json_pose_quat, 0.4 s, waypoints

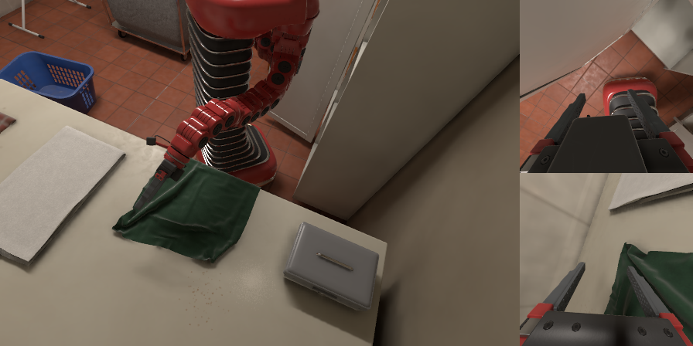R -544 -626 1016, -76 -43 -49, 19 57 -80, 80. L 406 169 697, 0 0 -100, 0 -100 0, 80. Camera -451 -1032 1750, 29 45 -84, 92 -38 12
{"right": {"position": [-0.544, -0.626, 1.016], "rotation": [0.339, -0.270, -0.819, 0.376], "gripper": 0.080}, "left": {"position": [0.406, 0.169, 0.697], "rotation": [0.001, -1.000, 0.000, 0.001], "gripper": 0.080}}

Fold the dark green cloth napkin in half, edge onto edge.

{"right": {"position": [-0.489, -0.671, 1.024], "rotation": [0.394, -0.050, -0.875, 0.276]}}
